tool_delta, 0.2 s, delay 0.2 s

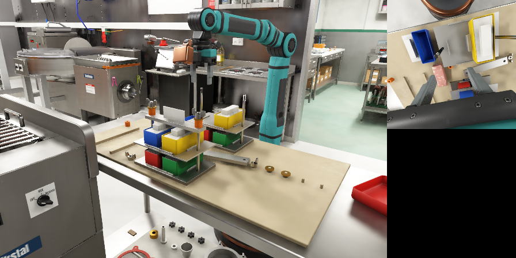R 33 201 1109, 1 100 0, 81 -1 -59, 66. Base. Camera 465, 0 34 94, 100 -1 0

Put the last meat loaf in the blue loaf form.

R443428563501500499500 B500500500
